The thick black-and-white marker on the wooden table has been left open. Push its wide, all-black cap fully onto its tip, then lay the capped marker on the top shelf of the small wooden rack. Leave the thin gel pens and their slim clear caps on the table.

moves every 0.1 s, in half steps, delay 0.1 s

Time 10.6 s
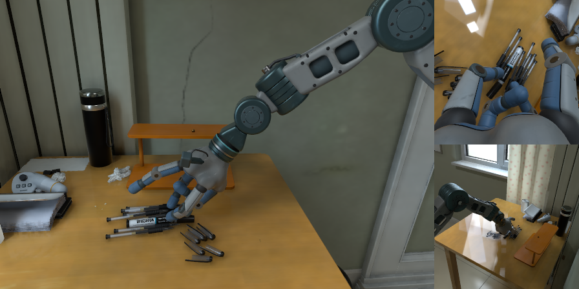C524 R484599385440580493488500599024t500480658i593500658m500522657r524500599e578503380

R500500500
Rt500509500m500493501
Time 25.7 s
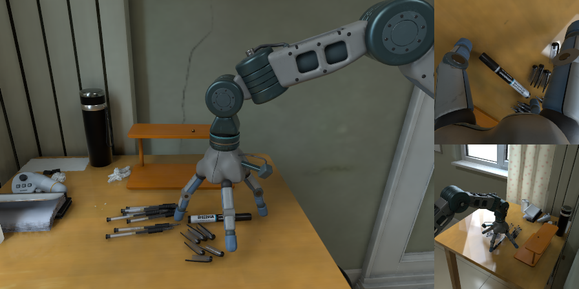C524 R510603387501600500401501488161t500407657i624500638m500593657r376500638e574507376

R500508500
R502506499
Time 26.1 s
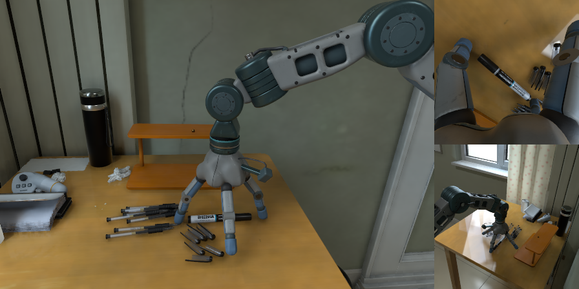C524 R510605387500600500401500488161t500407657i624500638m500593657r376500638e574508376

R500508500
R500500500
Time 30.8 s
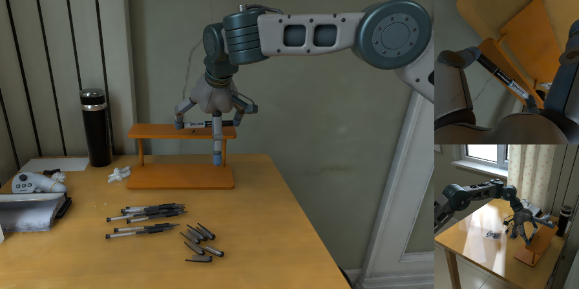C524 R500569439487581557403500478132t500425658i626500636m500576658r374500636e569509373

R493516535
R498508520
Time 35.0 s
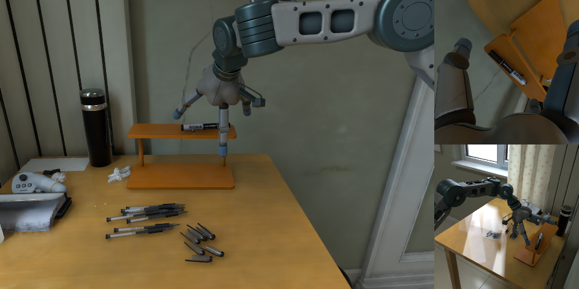C524 R505561437485577562403500476161t500407658i624500638m500594657r376500638e574502371

R550462427
R543472441
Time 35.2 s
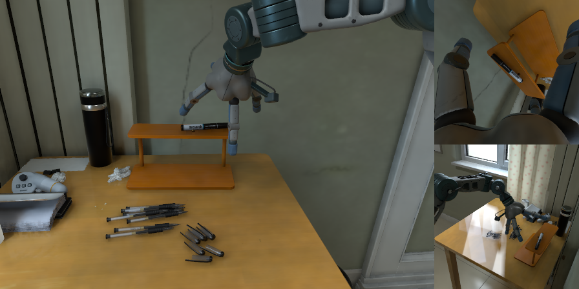C524 R510556428485577562403500476161t500407658i624500638m500594657r376500638e580495367

R531482455
R518490471
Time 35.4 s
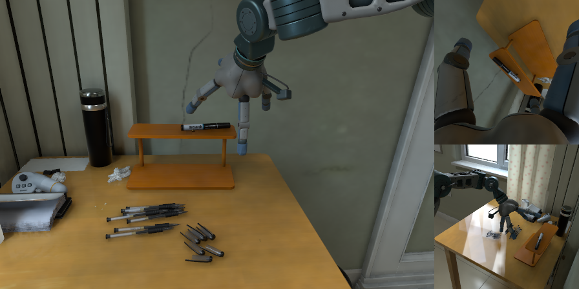C524 R514553422485577562403500476161t500407658i624500638m500594657r376500638e585490364

hold
R502500499
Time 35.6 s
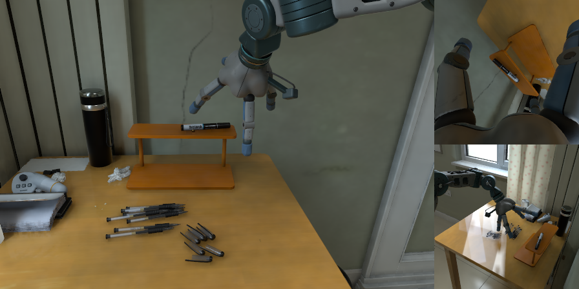C524 R516552420485577562403500477161t500407658i624500638m500594657r376500638e588488362

hold
hold
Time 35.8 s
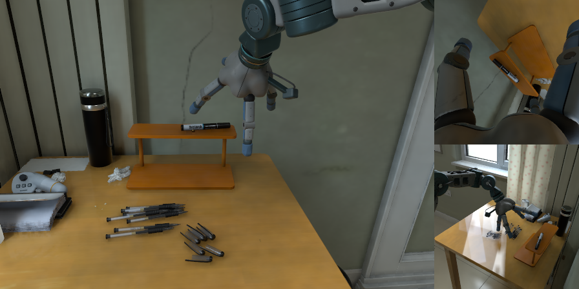C524 R516552420486578561403500477161t500407658i624500638m500594657r376500638e587488362

hold
hold
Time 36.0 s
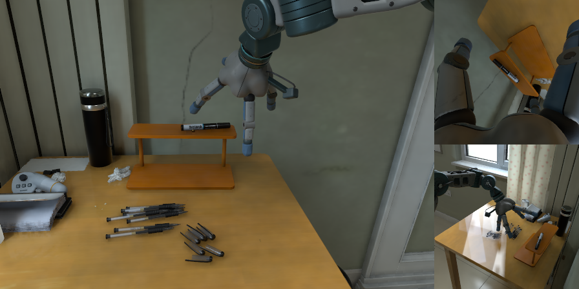C524 R516552420486578561403500477161t500407658i624500638m500594657r376500638e587488362

hold
hold
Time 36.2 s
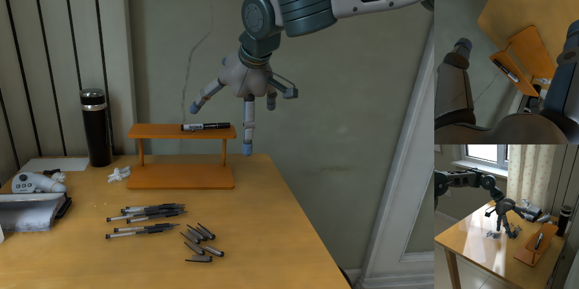C524 R516552420486578561403501477161t500407658i624500638m500594657r376500638e587488362

hold
hold
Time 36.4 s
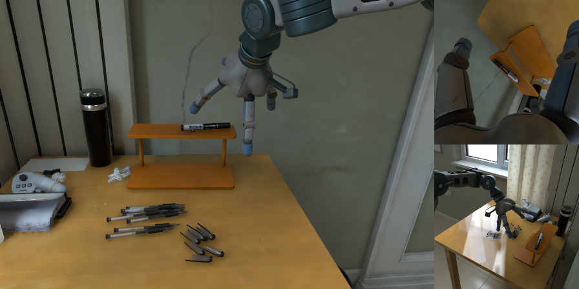C524 R516552420486578561403501477161t500407658i624500638m500594657r376500638e587488362

done
